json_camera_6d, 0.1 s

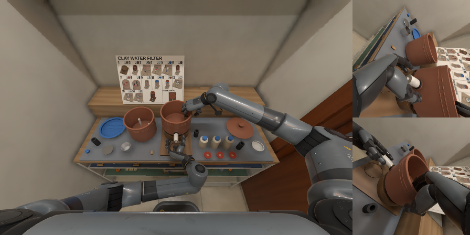R 88 -19 694, 0 43 90, -100 0 0, 36, tips 17 20 123, 26 73 125, 6 74 124, -15 73 121. L -3 121 659, 0 -77 64, 86 -33 -39, 75, tips 17 -1 123, 28 -92 125, 6 -93 124, -13 -40 67. Base. Head 0 50. Camera 710, 0 -64 -77
{"right": {"position": [0.088, -0.019, 0.694], "rotation": [0.001, 0.905, -0.426, -1.000, 0.000, -0.003], "gripper": 0.036, "thumb": [0.017, 0.020, 0.123], "index": [0.026, 0.073, 0.125], "middle": [0.006, 0.074, 0.124], "ring": [-0.015, 0.073, 0.121]}, "left": {"position": [-0.003, 0.121, 0.659], "rotation": [-0.512, -0.553, -0.658, 0.859, -0.326, -0.394], "gripper": 0.075, "thumb": [0.017, -0.001, 0.123], "index": [0.028, -0.092, 0.125], "middle": [0.006, -0.093, 0.124], "ring": [-0.013, -0.040, 0.067]}, "base": [0.000, 0.000, 0.000], "head": [0.000, 0.873]}

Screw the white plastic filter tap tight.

{"right": {"position": [0.088, -0.019, 0.694], "rotation": [0.001, 0.905, -0.426, -1.000, 0.000, -0.003], "gripper": 0.037, "thumb": [0.017, 0.021, 0.123], "index": [0.026, 0.073, 0.125], "middle": [0.006, 0.074, 0.124], "ring": [-0.015, 0.073, 0.121]}, "left": {"position": [-0.004, 0.121, 0.659], "rotation": [-0.727, -0.442, -0.526, 0.687, -0.464, -0.559], "gripper": 0.075, "thumb": [0.017, -0.001, 0.123], "index": [0.027, -0.092, 0.125], "middle": [0.006, -0.093, 0.124], "ring": [-0.013, -0.040, 0.067]}, "base": [0.000, 0.000, 0.000], "head": [0.003, 0.872]}
